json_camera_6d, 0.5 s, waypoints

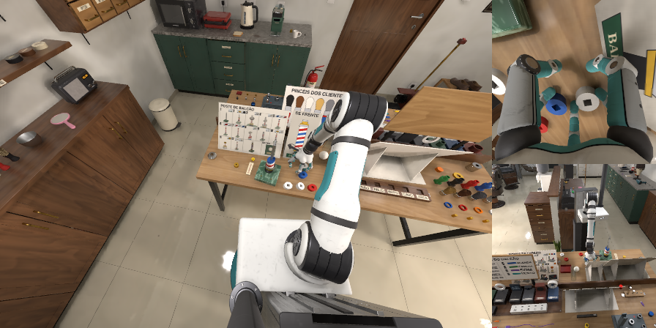R 322 10 1026, -12 55 83, 99 0 15, 77, tips 0 -44 146, 41 -13 147, 28 39 147, -28 39 147, -42 -13 147. Base. Camera 888, 0 -54 -84
{"arm": {"position": [0.322, 0.010, 1.026], "rotation": [-0.085, -0.836, 0.543, 0.989, -0.003, 0.150], "gripper": 0.077, "thumb": [0.000, -0.044, 0.146], "index": [0.041, -0.013, 0.147], "middle": [0.028, 0.039, 0.147], "ring": [-0.028, 0.039, 0.147], "little": [-0.042, -0.013, 0.147]}, "base": [0.000, 0.000, 0.000]}

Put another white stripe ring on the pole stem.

{"arm": {"position": [0.323, -0.003, 1.007], "rotation": [-0.085, -0.836, 0.543, 0.988, -0.002, 0.151], "gripper": 0.061, "thumb": [0.000, -0.044, 0.147], "index": [0.042, -0.013, 0.147], "middle": [0.022, 0.036, 0.147], "ring": [-0.021, 0.036, 0.147], "little": [-0.042, -0.013, 0.147]}, "base": [0.000, 0.000, 0.000]}
